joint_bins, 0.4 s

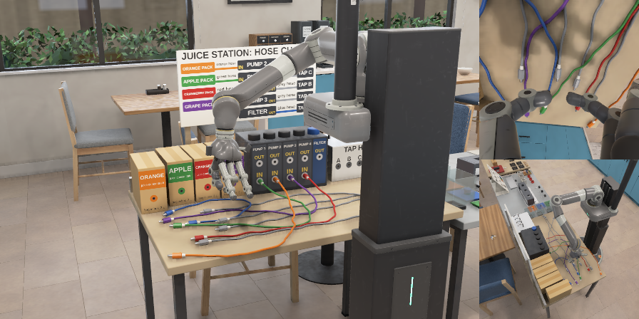R joints 9 87 63 110 -111 68 -113, 394 349 915, -8 9 -99, -97 -23 6, 22, tips 0 -24 158, 30 122 159, 0 22 160, -30 123 159. Torso joints 980. Base. Camera -1181 764 1508, 92 -28 -29, -30 -96 -2

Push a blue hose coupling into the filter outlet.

96 146 130 87 130 129 112 37 128 128 128 128 128 128 128 128 128 128 128 128 128 128 128 128
